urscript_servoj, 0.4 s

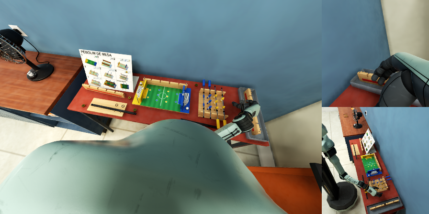R joints 43 12 104 18 -54 41, 628 -374 148, 75 19 -63, 33 -94 11, 70, tips 19 7 149, 30 94 150, 8 97 150, -13 49 80. Torso joints 645. Base. Head 20 62. Camera 90 22 786, 44 16 -88, 34 -94 0
servoj([0.7581, 0.2116, 1.8104, 0.3106, -0.9423, 0.7112])
rq_move(101)
set_thumb([0.019, 0.007, 0.149])
set_index([0.030, 0.094, 0.150])
set_middle([0.008, 0.097, 0.150])
set_ring([-0.013, 0.049, 0.080])
set_torso([0.645])
set_base([0.000, 0.000, 0.0000])
set_head([0.3497, 1.0834])

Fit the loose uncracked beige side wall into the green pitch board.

servoj([0.6269, 0.0715, 2.0231, 0.2356, -1.0219, 0.6962])
rq_move(159)
set_thumb([0.019, 0.024, 0.149])
set_index([0.030, 0.084, 0.150])
set_middle([0.008, 0.085, 0.150])
set_ring([-0.013, 0.048, 0.081])
set_base([0.000, 0.000, -0.0002])
